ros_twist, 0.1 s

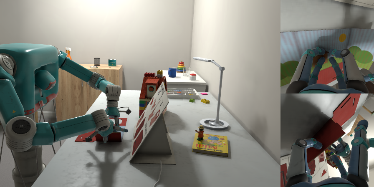R 450 -119 71, 0 85 -53, 0 53 85, 37, tips 0 -25 111, 90 0 114, 0 25 111, -90 0 114. L 450 -7 20, 0 -42 -91, 71 -64 30, 20, tips 0 17 123, 17 0 123, 0 -17 123, -17 0 123. Base. Camera 644 -1297 538, -4 97 -23, 100 4 2

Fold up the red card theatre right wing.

right_twist: {linear: {x: 0.000, y: 0.000, z: 0.000}, angular: {x: 0.00, y: 0.00, z: 0.00}}
right_gripper: {position: 0.036}
right_thumb: {thumb_x: 0.000, thumb_y: 0.000, thumb_z: 0.000}
right_index: {index_x: 0.000, index_y: 0.000, index_z: 0.000}
right_middle: {middle_x: 0.000, middle_y: 0.000, middle_z: 0.000}
right_ring: {ring_x: 0.000, ring_y: 0.000, ring_z: 0.000}
left_twist: {linear: {x: 0.000, y: 0.000, z: 0.000}, angular: {x: 0.00, y: 0.00, z: 0.00}}
left_gripper: {position: 0.029}
left_thumb: {thumb_x: 0.000, thumb_y: 0.000, thumb_z: 0.000}
left_index: {index_x: 0.000, index_y: 0.000, index_z: 0.000}
left_middle: {middle_x: 0.000, middle_y: 0.000, middle_z: 0.000}
left_ring: {ring_x: 0.000, ring_y: 0.000, ring_z: 0.000}
cmd_vel: {linear: {x: 0.000, y: 0.000}, angular: {z: 0.00}}
